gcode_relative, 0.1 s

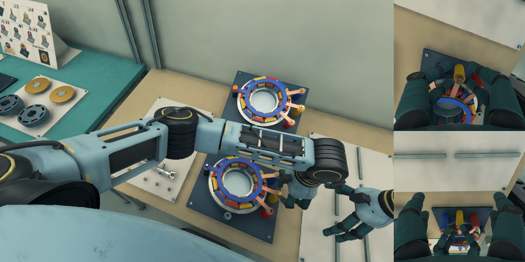R 351 -291 987, 0 26 -97, -100 1 0, 112, tips 19 -66 132, 19 66 131, -19 66 131, -19 -66 131. L 358 -170 978, 2 -8 -100, -95 -30 1, 26, tips 19 21 131, 19 -21 131, -19 -21 131, -19 21 131. Base. Camera 119 23 1531, 51 21 -83, 38 -93 0

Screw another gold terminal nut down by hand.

T2 G91 G1 X2.1 Y2.0 Z-1.3 A0.2 B0.1 C7.6 S25.3
